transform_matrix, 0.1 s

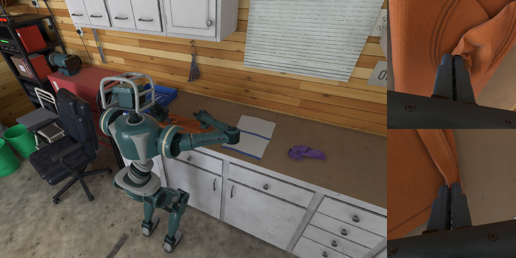R 503 -221 24, 59 0 -81, 81 -1 59, 4. L 418 78 31, 45 -19 -87, 89 1 46, 2. Base. Camera -614 -732 984, 67 39 -63, 47 -88 -5
right matrix: 0.011 0.809 0.588 0.503 1.000 -0.013 -0.002 -0.221 0.006 0.588 -0.809 0.024; gripper: 0.004
left matrix: 0.076 0.888 0.454 0.418 0.983 0.011 -0.185 0.078 -0.169 0.460 -0.872 0.031; gripper: 0.002
base: 0.000 0.000 0.000

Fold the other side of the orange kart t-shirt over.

right matrix: 0.012 0.842 0.540 0.502 1.000 -0.015 0.003 -0.221 0.010 0.540 -0.842 0.024; gripper: 0.014
left matrix: 0.060 0.906 0.418 0.417 0.985 0.014 -0.171 0.079 -0.161 0.422 -0.892 0.031; gripper: 0.014
